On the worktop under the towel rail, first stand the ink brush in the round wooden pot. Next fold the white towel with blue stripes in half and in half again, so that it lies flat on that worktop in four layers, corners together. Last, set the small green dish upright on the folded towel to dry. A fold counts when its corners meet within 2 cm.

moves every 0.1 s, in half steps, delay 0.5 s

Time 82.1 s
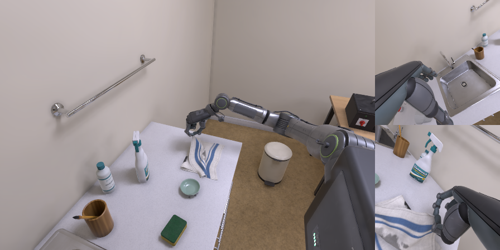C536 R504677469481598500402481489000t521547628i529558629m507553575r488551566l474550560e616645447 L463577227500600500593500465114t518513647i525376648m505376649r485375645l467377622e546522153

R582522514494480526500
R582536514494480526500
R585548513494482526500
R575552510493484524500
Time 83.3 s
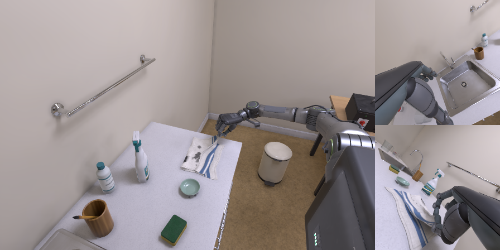C536 R540684475445582483425443465000t521547628i529558629m507553575r488551566l474550560e648634444 L464577227500600500594500465114t518513647i525376648m505376649r485375645l467377622e546522153

hold
hold
hold
hold
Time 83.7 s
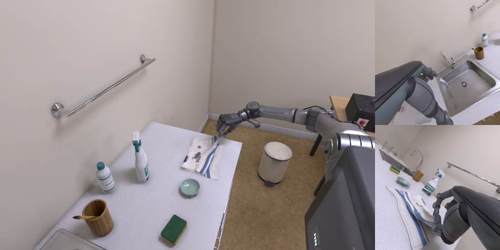C536 R540685475446582483425443465000t521547628i529558629m507553575r488551566l474550560e648635444 L464577227500600500594500465114t518513647i525376648m505376649r485375645l467377622e546522153

R499496497
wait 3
R505504499
R512514500501502503500
R521530503
R527544505501504503500
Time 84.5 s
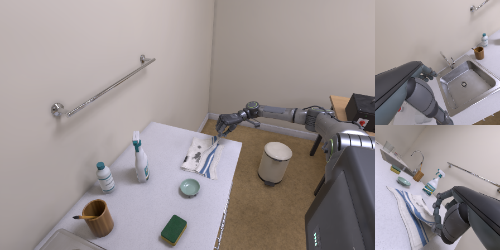C536 R540685475446582483425444465000t521547628i529558629m507553575r488551566l474550560e648635444 L464577227500600500594500465114t518513647i525376648m505376649r485375645l467377622e546522153

R529554506499502502500
R526556504498500503500
R518546501
R513534498
R507518497
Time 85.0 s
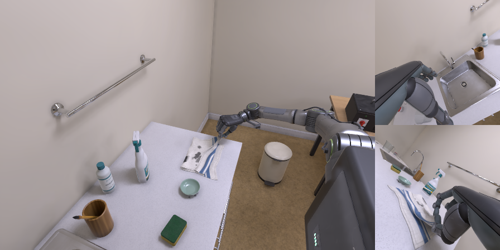C536 R542687475445582483426443465000t521547628i529558629m507553575r488551566l474550560e648637443 L464577227500600500594500465114t518513647i525376648m505376649r485375645l467377622e546522153

R504506498
hold
hold
hold
